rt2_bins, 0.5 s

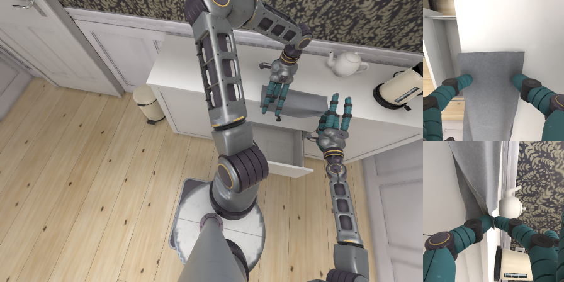R 508 676 882, 0 99 -15, 0 15 99, 0, tips 0 -17 229, 37 142 224, 0 11 231, -37 124 232. L 190 779 889, 0 -2 -100, 1 100 -2, 81, tips 0 54 232, 37 -162 209, 0 -56 236, -37 -164 206. Camera -38 61 1735, -7 36 -93, 98 19 0

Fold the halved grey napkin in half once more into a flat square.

0 128 128 128 128 128 128 255 128 129 128 128 128 128 128 127 128 128 128 128 134 146 127 127 128 113 170 128 123 127 128 138 136 128 135 126 128 138 136
